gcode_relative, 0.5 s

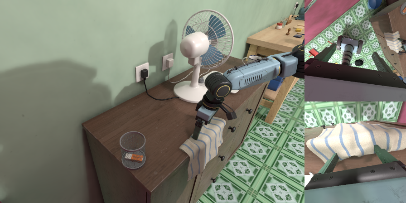R 414 -528 815, 7 -5 -100, 61 79 0, 110. L 420 -31 1201, 0 0 -100, 0 -100 0, 110. Camera 626 23 1337, -1 -81 -58, -100 0 2

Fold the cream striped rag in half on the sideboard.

T1 G91 G1 X80.4 Y-25.8 Z1.4 A-5.0 B-6.5 C-5.6 S109.9
